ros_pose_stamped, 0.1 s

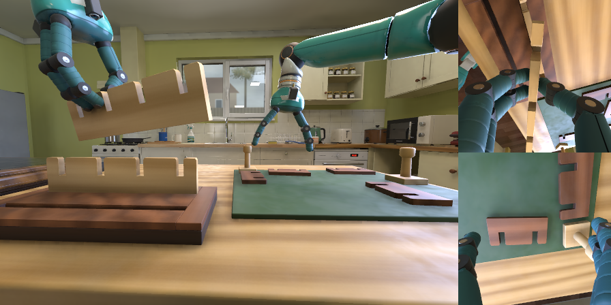R 589 -341 98, 0 12 -99, 43 90 11, 126, tips 0 -75 145, 12 74 147, -12 75 147. L 500 55 169, 0 -18 -98, 75 -65 12, 3, tips 0 10 144, 12 -11 146, -12 -11 146. Base. Head -21 4. Camera 181 -32 110, 93 -35 -8, -35 -94 0
right_pose: {position: {x: 0.5888, y: -0.3411, z: 0.0981}, orientation: {x: -0.218, y: -0.974, z: -0.060, w: 0.015}}
right_gripper: {position: 0.1261}
right_thumb: {thumb_x: 0.0000, thumb_y: -0.0753, thumb_z: 0.1454}
right_index: {index_x: 0.0115, index_y: 0.0744, index_z: 0.1468}
right_middle: {middle_x: -0.0115, middle_y: 0.0745, middle_z: 0.1466}
left_pose: {position: {x: 0.4998, y: 0.0552, z: 0.1689}, orientation: {x: 0.907, y: 0.412, z: -0.038, w: 0.083}}
left_gripper: {position: 0.0034}
left_thumb: {thumb_x: 0.0000, thumb_y: 0.0097, thumb_z: 0.1440}
left_index: {index_x: 0.0115, index_y: -0.0106, index_z: 0.1458}
left_middle: {middle_x: -0.0115, middle_y: -0.0110, middle_z: 0.1459}
base: {forward: 0.0000, left: 0.0000, turn_left: 0.000}
head: {pan: -0.358, tilt: 0.076}

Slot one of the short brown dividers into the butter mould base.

right_pose: {position: {x: 0.5973, y: -0.3692, z: 0.0646}, orientation: {x: -0.249, y: -0.968, z: -0.009, w: 0.004}}
right_thumb: {thumb_x: 0.0000, thumb_y: -0.0757, thumb_z: 0.1455}
right_index: {index_x: 0.0115, index_y: 0.0740, index_z: 0.1465}
right_middle: {middle_x: -0.0115, middle_y: 0.0738, middle_z: 0.1461}
left_pose: {position: {x: 0.4783, y: 0.0909, z: 0.1361}, orientation: {x: 0.861, y: 0.508, z: -0.010, w: 0.006}}
left_gripper: {position: 0.0000}
left_thumb: {thumb_x: 0.0000, thumb_y: -0.0187, thumb_z: 0.1254}
left_index: {index_x: 0.0115, index_y: 0.0129, index_z: 0.1333}
left_middle: {middle_x: -0.0115, middle_y: 0.0128, middle_z: 0.1332}
